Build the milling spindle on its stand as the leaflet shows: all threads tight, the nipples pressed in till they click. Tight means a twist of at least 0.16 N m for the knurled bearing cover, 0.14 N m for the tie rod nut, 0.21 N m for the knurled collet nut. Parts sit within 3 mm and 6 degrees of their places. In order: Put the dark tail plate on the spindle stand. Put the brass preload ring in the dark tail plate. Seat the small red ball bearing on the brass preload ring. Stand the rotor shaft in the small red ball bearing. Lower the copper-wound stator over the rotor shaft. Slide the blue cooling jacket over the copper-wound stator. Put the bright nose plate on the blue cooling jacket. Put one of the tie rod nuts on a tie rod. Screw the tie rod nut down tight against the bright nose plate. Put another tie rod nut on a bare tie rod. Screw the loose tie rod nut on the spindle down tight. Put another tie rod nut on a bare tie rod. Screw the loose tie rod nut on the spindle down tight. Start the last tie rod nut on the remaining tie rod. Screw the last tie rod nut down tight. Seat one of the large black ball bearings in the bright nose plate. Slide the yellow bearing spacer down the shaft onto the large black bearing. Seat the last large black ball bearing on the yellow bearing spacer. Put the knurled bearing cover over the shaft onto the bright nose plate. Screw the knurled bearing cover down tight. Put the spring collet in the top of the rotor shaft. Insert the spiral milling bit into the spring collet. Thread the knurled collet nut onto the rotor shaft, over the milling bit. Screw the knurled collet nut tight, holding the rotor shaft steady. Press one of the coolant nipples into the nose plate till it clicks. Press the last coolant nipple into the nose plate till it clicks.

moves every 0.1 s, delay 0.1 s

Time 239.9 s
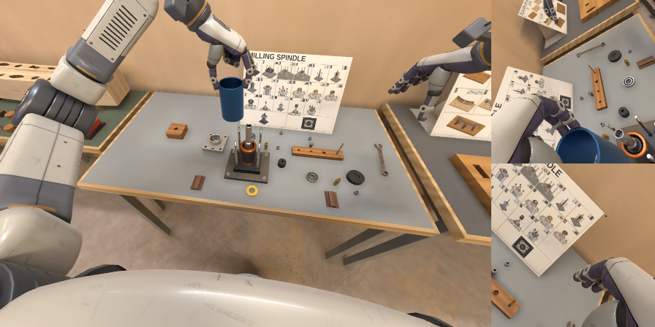C552 R606564350500600500495500600096t515488623i521606624m504606625r487607622l472604602e636566267 L497557358499600502402499483059t515492624i524418625m506418625r490457556l478458551e414552321

L519503488500508500500e513501505
L509502494500504499500e505499502
Le500500500
hold
hold
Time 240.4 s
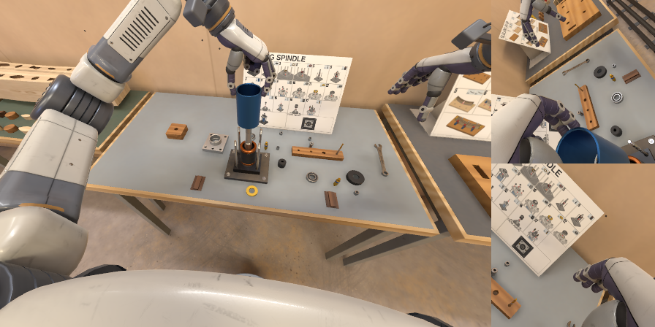C552 R606564350500600500495500600096t515488623i521606624m504606625r487607622l472604602e636566267 L506557353499600502400499495059t515492624i524418625m506418625r490457556l478458551e420552323

L501504499
L502509498
L501519498
L500528499501500500500
L500534499
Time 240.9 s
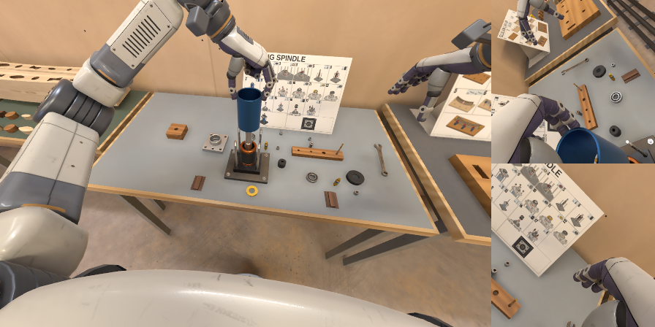C552 R606564350500600500495500600096t515488623i521606624m504606625r487607622l472604602e636566267 L506561352499600502400499495059t515492624i524418625m506418625r490457556l478458551e419554323

L500534499
L500531500
L500526500
L500519500
L500513500
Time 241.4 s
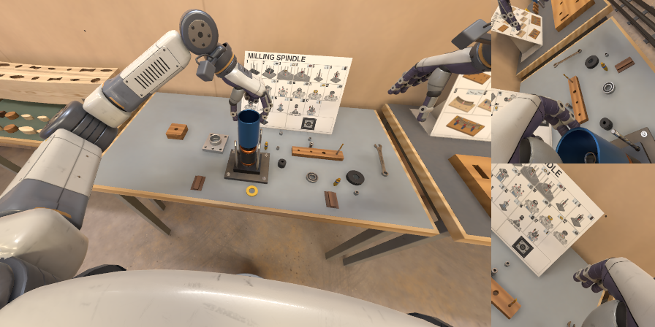C552 R606564350500600500495500600096t515488623i521606624m504606625r487607622l472604602e636566267 L506578352499600503400500495059t515492624i524418625m506418625r490457556l478458551e416564320

L500509500
L500510499
L500515500
L500519500
L500522500
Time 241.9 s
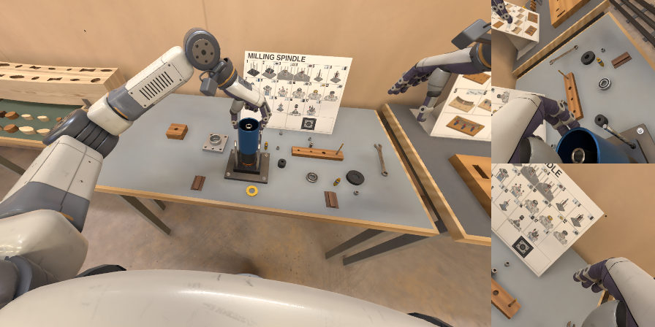C552 R606564350500600500495500600096t515488623i521606624m504606625r487607622l472604602e636566267 L506585352499600503400500495059t515492624i524418625m506418625r490457556l478458551e415568319

L500523500
L500524500e497509496
L500524499e496508496
L500519499
L500514500
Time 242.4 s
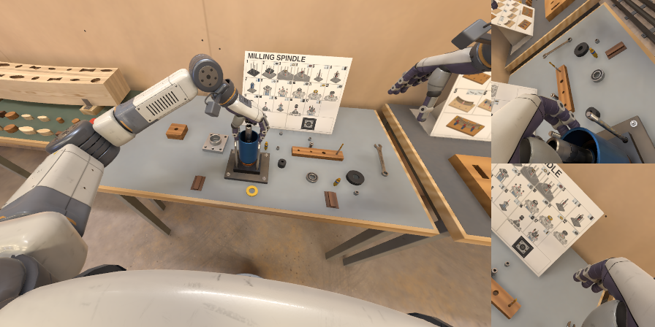C552 R606564350500600500495500600096t515488623i521606624m504606625r487607622l472604602e636566267 L506598352499600503400499495059t515492624i524418625m506418625r490457556l478458551e413573317

L500508500
L500506500
L500503500
L500501500
hold
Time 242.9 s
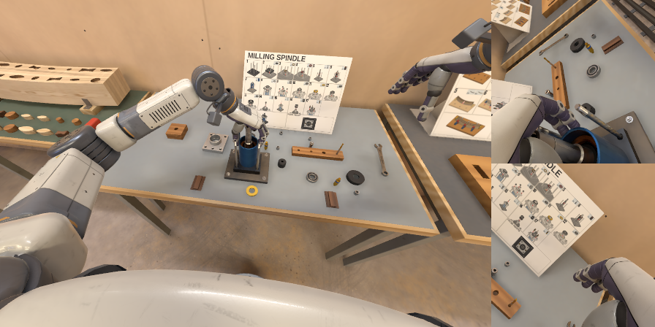C552 R606564350500600500495500600096t515488623i521606624m504606625r487607622l472604602e636566267 L506603352499600503400499495059t515492624i524418625m506418625r490457556l478458551e413576316

hold
Lt500488500i500505500m500506499
Lt500496500i500502500m500502500
Lt500501500i500499500m500499500
Lt500503500i500497500m500497500
L500500500t500505500i500495500m500495500
Li500493500m500494500r500502504l500501504
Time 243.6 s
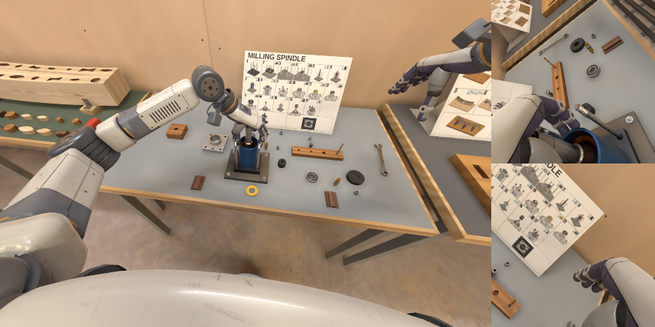C552 R606564350500600500495500600096t515488623i521606624m504606625r487607622l472604602e636566267 L506603352499600503400500495063t515494624i524417625m506416626r490457556l478458551e413576316

Lt500501500i500495500r500501503l500501503
Lt500499500i500498500r500502507l501502506
L500500500r500500504l500501503
Lr500500504l500500503
Lr500500502l500500502
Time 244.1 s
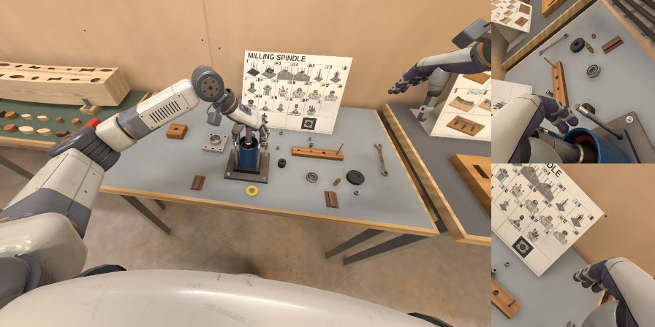C552 R606564350500600500495500600096t515488623i521606624m504606625r487607622l472604602e636566267 L506603352499600503400500495071t515497625i524411625m506411626r490459562l478461557e413576316

Lr500500502l501501502
L500499500l501500501
L500496500r500501501l501500501
L500491500r500501501l500500501
L500481500
L500471500
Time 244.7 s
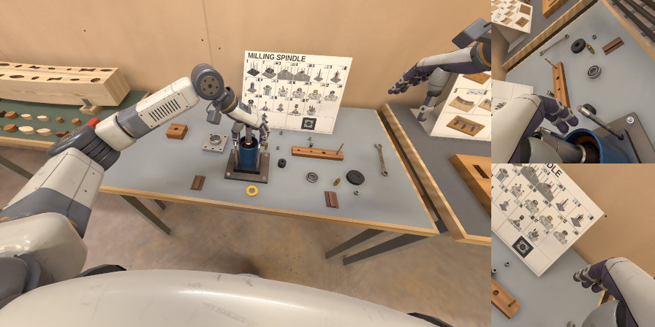C552 R606564350500600500495500600096t515488623i521606624m504606625r487607622l472604602e636566267 L506601352499600503400500495071t515496625i524411625m506411626r490460565l479461559e413575316

L500462500
L500458500
L500463500
L500474500
L500486500
